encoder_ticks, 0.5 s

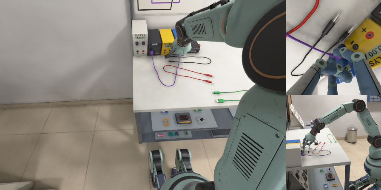R joints -1 13 93 -25 32 19, 622 -41 33, 51 -21 -83, 86 6 51, 18, tips 0 28 100, 11 1 144, -12 2 144. Torso joints 79. Base. Camera 74 205 451, 55 -4 -84, -7 -100 0
2034,2201,3103,1767,2410,2260,18,0,28,100,11,1,144,-12,2,144,79,0,0,2048

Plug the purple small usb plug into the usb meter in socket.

2033,2202,3095,1759,2405,2269,2,0,28,100,-1,2,139,1,1,139,79,0,0,2048
